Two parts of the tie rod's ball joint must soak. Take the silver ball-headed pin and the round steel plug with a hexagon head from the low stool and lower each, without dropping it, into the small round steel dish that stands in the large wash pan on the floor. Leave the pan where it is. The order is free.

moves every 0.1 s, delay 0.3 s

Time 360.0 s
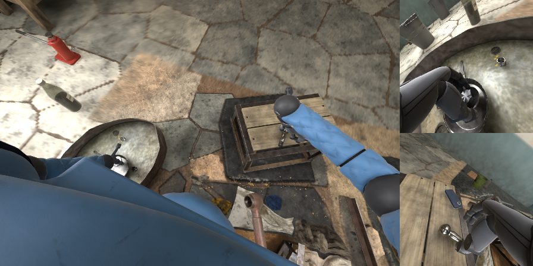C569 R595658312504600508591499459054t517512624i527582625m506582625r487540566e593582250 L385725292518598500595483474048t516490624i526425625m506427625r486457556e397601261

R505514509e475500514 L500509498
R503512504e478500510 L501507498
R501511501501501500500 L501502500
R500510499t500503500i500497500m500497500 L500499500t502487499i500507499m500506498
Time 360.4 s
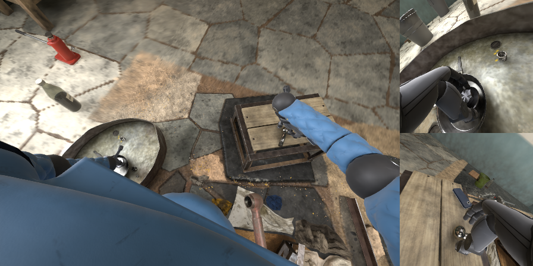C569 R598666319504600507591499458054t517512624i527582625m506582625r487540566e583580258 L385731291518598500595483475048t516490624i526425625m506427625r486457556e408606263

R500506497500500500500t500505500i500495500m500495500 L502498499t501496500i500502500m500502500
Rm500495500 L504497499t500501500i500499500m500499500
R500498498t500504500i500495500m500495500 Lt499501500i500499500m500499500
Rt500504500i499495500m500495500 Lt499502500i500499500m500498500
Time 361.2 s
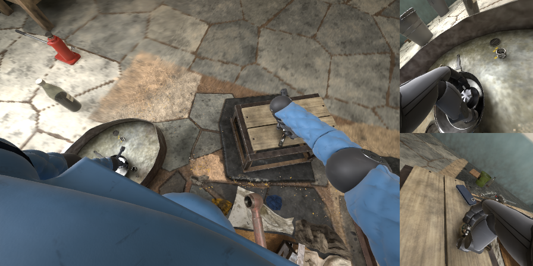C569 R599671319504600508591499458038t517519624i526574625m506574625r487540566e576581260 L386732291518598500595483475052t516492624i526422625m506423625r486457556e412607264

R500493498t500505500i499494500m500495500 L501480500t501506500m500496500r500501505
R500487498t500502500i499494500m500495500 L501476500r500501505e465481497
R500481498i500497500m500499500 L502472501t500498500r500501505e467478500
R499475499t501512497i500494498m500496498 L505470500t500494500e470479497
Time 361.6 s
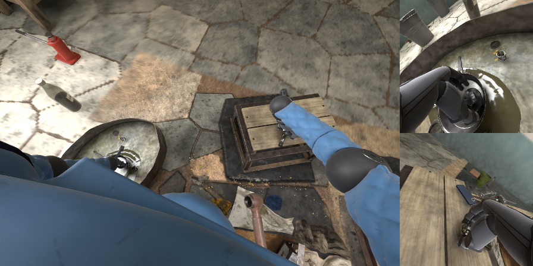C569 R599670319504600508591499458029t517522624i525567625m506568625r487540566e578581260 L386727291518598500595483475067t517498624i527414625m506414625r487459562e400602260

R500476500t502524493i499489496m500491496r500500497 L509465501t500493500e471478493
R500482499t504533489i499484494m500486494 L512459503
R500488499r500500497 L513457505
Ri499483495m500485494r500500497 L512460505
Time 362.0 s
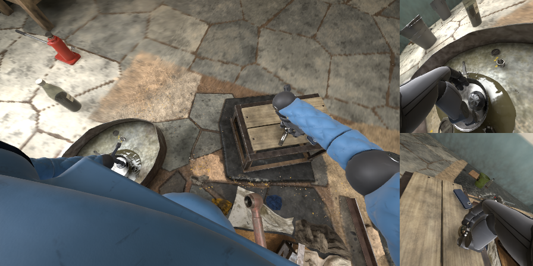C569 R598662319504600508591499458027t517523624i525566625m506567625r487540566e587578258 L388714291517598501595483475063t517494624i527414625m506414625r487460566e386592258

Rr500500497 L509469504
Rr500500497 L506479503
L503488502
Rr500501497
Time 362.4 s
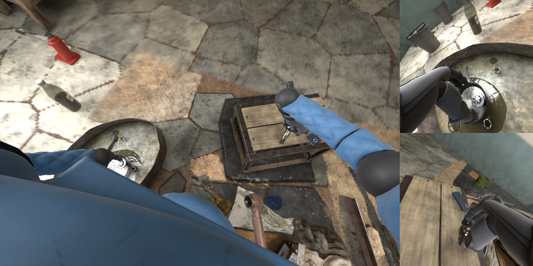C569 R598660319504600508591499458025t517524623i525566625m506567625r487540561e588576258 L393697293517598500595483475062t517492624i527414625m506414625r487460567e376582259

hold
hold
Rr500501499
hold
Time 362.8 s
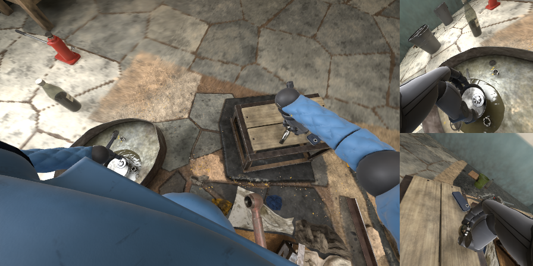C569 R598660319504600508591499458025t517524623i525566625m506567625r487541558e588576258 L394694294518598500595483475061t517492624i527414625m506414625r487460567e374580260

L501499500
hold
hold
L500498499
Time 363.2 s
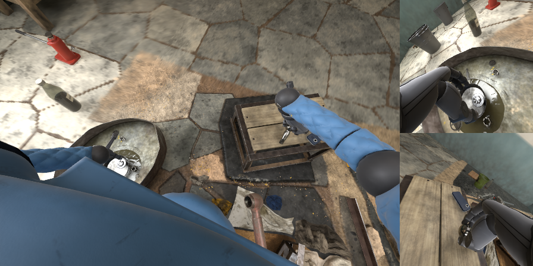C569 R598660319504600508591499458025t517524623i525566625m506567625r487542557e588576258 L394694294518598501595483475061t517492624i527414625m506414625r487460567e375580260

hold
hold
hold
hold
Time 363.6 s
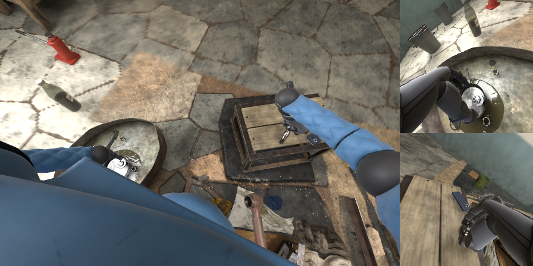C569 R598660319504600508591499458025t517524623i525566625m506567625r487542557e588576258 L394694294518598501595483475061t517492624i527414625m506414625r487460567e375580260

hold
hold
hold
hold
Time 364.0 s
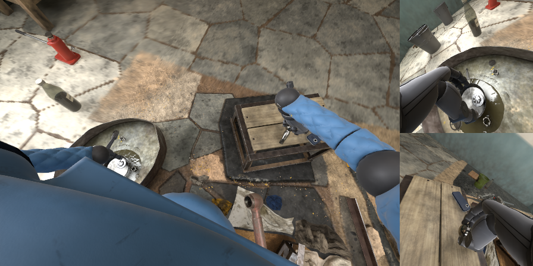C569 R598660319504600508591499458025t517524623i525566625m506567625r487542557e588576258 L394694294518598501595483475061t517492624i527414625m506414625r487460567e375580260

hold
hold
hold
hold
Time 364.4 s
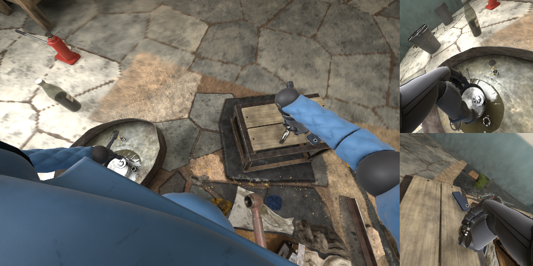C569 R598660319504600508591499458025t517524623i525566625m506567625r487542557e588576258 L394694294518598501595483475061t517492624i527414625m506414625r487460567e375580260

hold
hold
hold
hold
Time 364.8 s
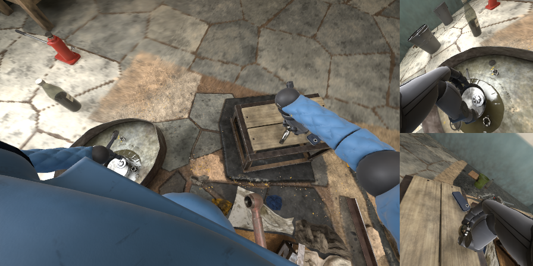C569 R598660319504600508591499458025t517524623i525566625m506567625r487542557e588576258 L394694294518598501595483475061t517492624i527414625m506414625r487460567e375580260

hold
hold
hold
hold
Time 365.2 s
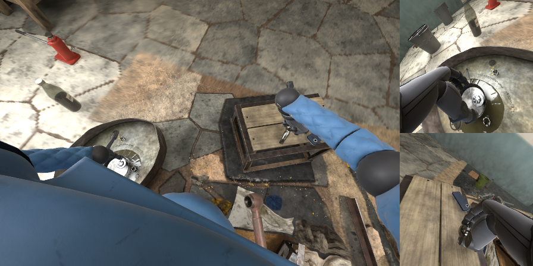C569 R598660319504600508591499458025t517524623i525566625m506567625r487542557e588576258 L394694294518598501595483475061t517492624i527414625m506414625r487460567e375580260

hold
hold
hold
hold
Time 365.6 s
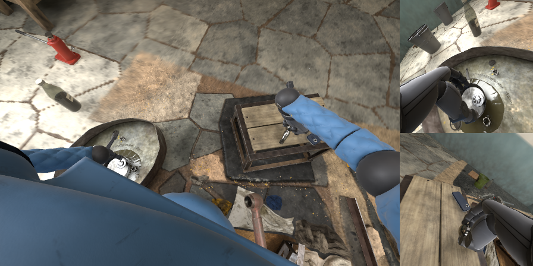C569 R598660319504600508591499458025t517524623i525566625m506567625r487542557e588576258 L394694294518598501595483475061t517492624i527414625m506414625r487460567e375580260

hold
hold
hold
hold
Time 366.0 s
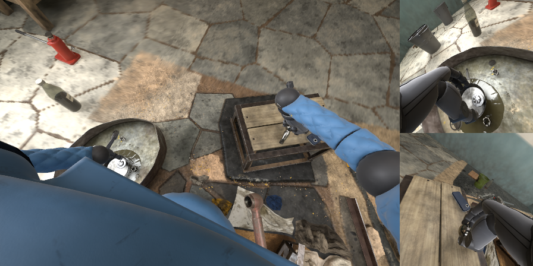C569 R598660319504600508591499458025t517524623i525566625m506567625r487542557e588576258 L394694294518598501595483475061t517492624i527414625m506414625r487460567e375580260

hold
hold
hold
Ri499483494m500484493r500501499
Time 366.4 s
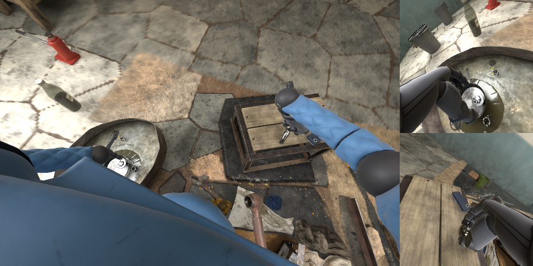C569 R598660319504600508591499458025t517524623i525566625m506567625r487542557e588576258 L394694294518598501595483475061t517492624i527414625m506414625r487460567e375580260

hold
hold
hold
hold
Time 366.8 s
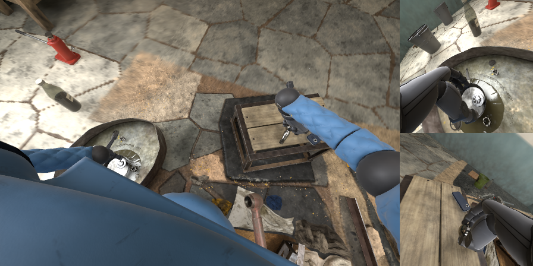C569 R598660319504600508591499458025t517524623i525566625m506567625r486543557e588576258 L394694294518598501595483475061t517492624i527414625m506414625r487460567e375580260

hold
hold
hold
hold
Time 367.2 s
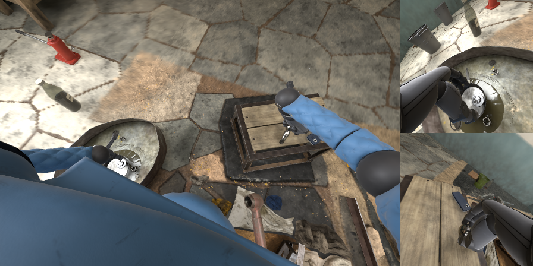C569 R598660319504600508591499458025t517524623i525566625m506567625r486543556e588576258 L394694294518598501595483475061t517492624i527414625m506414625r487460567e375580260

hold
hold
hold
hold
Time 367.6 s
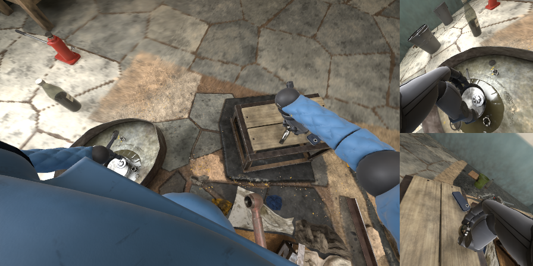C569 R598660319504600508591499458025t517524623i525566625m506567625r486543556e588576258 L394694294518598501595483475061t517492624i527414625m506414625r487460567e375580260

hold
hold
hold
hold
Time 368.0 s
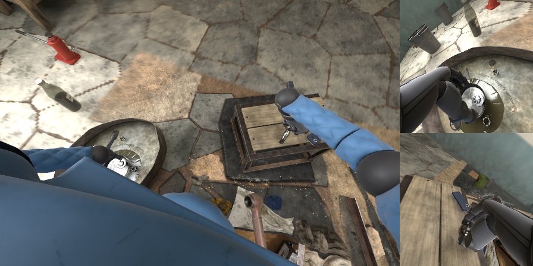C569 R598660319504600508591499458025t517524623i525566625m506567625r486543556e588576258 L394694294518598501595483475061t517492624i527414625m506414625r487460567e375580260

hold
hold
hold
hold
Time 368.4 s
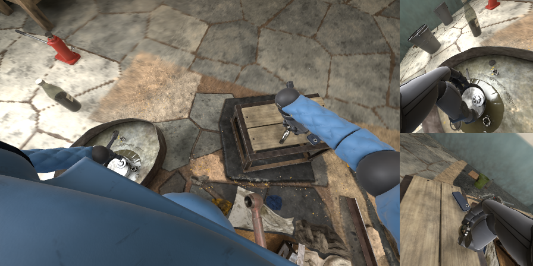C569 R598660319504600508591499458025t517524623i525566625m506567625r486543556e588576258 L394694294518598501595483475061t517492624i527414625m506414625r487460567e375580260

hold
Rt505530490
hold
hold
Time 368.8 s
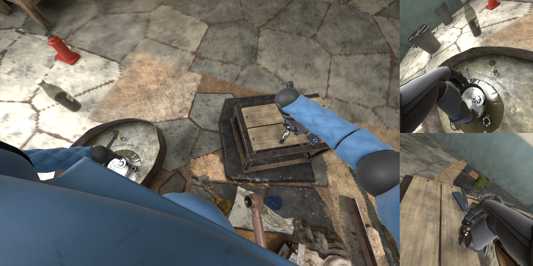C569 R598660319504600508591499458025t517524623i525566625m506567625r486543556e588576258 L394694294518598501595483475061t517492624i527414625m506414625r487460567e375580260

hold
hold
hold
hold
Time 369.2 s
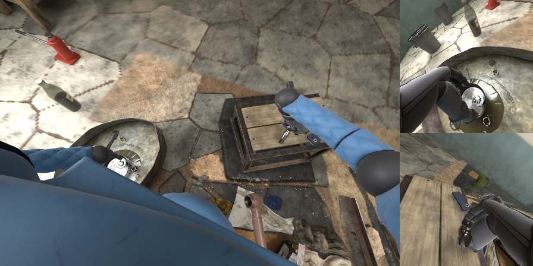C569 R598660319504600508591499458025t518524624i525566625m506566625r486543556e588576258 L394694294518598501595483475061t517492624i527414625m506414625r487460567e375580260

R496498499500497501500
R492498499500493501500
R489499500500488500500
R486499500500485500500
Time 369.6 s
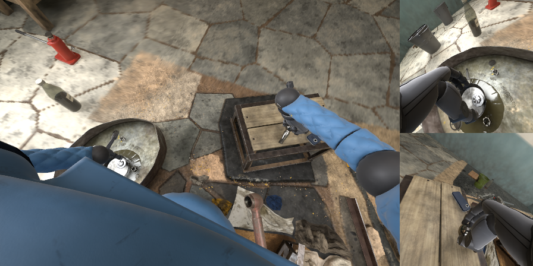C569 R598660319504600508591500459025t518524624i525566625m506566625r486543556e589577257 L394694294518598501595483475061t517492624i527414625m506414625r487460567e375580260

R483499500500483500500
R481499502500482500500
R481499502500482500500
R482498501500482500500
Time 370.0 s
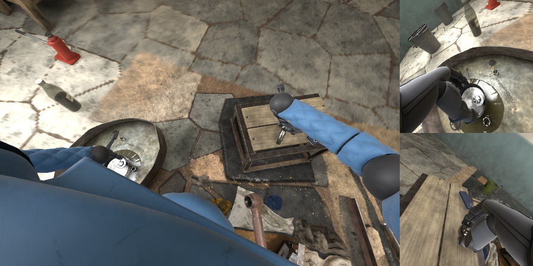C569 R591660319502600509598500480025t518524624i525566625m506566625r486543556e591577256 L394694294518598501595483475061t517492624i527414625m506414625r487460567e375580260

R482498501500483501500
R481498502500483501500e501496502
R481499501500482500500e501492505
R481499501500482500500t503530490e501493504 L502498500
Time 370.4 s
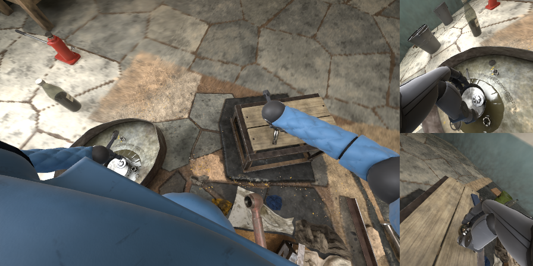C569 R583661320499600509600500508025t518524624i525566625m506566625r486543556e593576255 L394694294518598501595483475061t517492624i527414625m506414625r487460567e375580260

R481499500500482500500 L509495501500503500500
R481499500500482501500 L518491503501507500500t500501500e502501506
R484502500500485501500 L529487505501511501500t500496500i500502500m500502499r500500499
R487504500500488500500 L539484506502515501500t500499500i500501500m500501500r500500501
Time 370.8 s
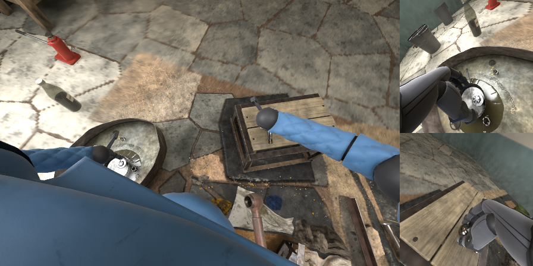C569 R574662321497600508594500535025t518524624i525566625m506566624r486543556e594574256 L396694294518598500595483473061t517492624i527414625m506414625r487460567e375580260

R491506500500491500500 L544483506502517501500t500497500i500502500m500502500r500500499
R494507500500495500500 L545482507502518501500t500501500i500500499m500499500r500500501
R497509499500498501500 L546481508501518500500i500500499m500500499e509510509
R499511498500499501500 L546481507501517500500i500499500e511511510
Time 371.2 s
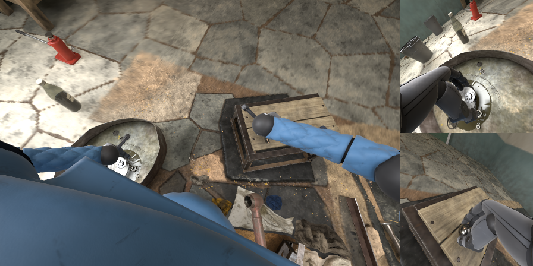C569 R566661320496600507585500552025t517524624i525565625m506566624r486543556e592571254 L410685295516599499587485453058t517490624i527415625m506415625r487460567e375580261

R500512498 L545481507502518501500e512512509
R500510499501500500500 L546481507502518500500i500500501m500500501e514512508
R500506499 L547481507502518500500e516513509
R500501499t501523493i499487496m500490496 L547480507502518501500i500501500
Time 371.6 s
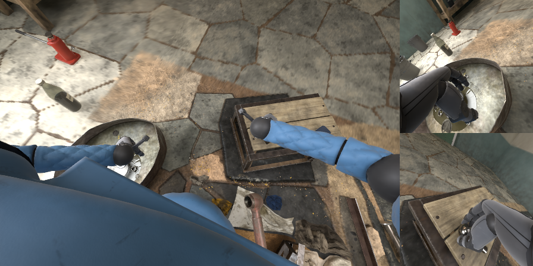C569 R567669322495600506584500555025t518524624i525565625m506565623r486543556e592576256 L432680300514599497571487431059t517491624i527415624m506415624r487460567e381586265

Rt500508498i500496499m500496499 L547480507501517501500
R501500499t500499500i500501500m500501500 L547480509501517500500t500499500m500501500
Rt500499500i500502500 L547481508502518500500t500496500i500501500m500503499r500500499
Rt500498500i500503500m500502500 L547481508502518500500t500499500m500501500e524512517
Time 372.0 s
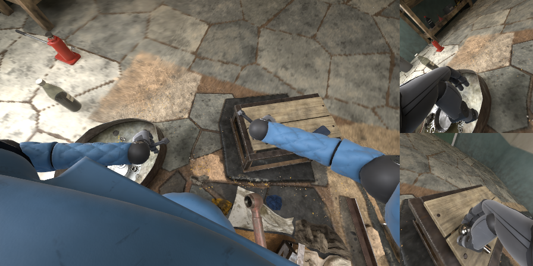C569 R567671322495600507584500555026t518523624i525565625m506566623r486543556e590577256 L453672304512599495550490414059t517491624i527416625m506415625r487460567e388593269

Rt500498500i500503500m500502500 L547482507501518500500e526511519
R500496500t500495500i501507500m500506500r500499502 L547482507501518501500m500499500e528510518
R500489500t499491500i501512500m500512501r500499505 L547482507502518501500e530509517
R501480499t499491500r500499505 L547483507502518500500e530507518
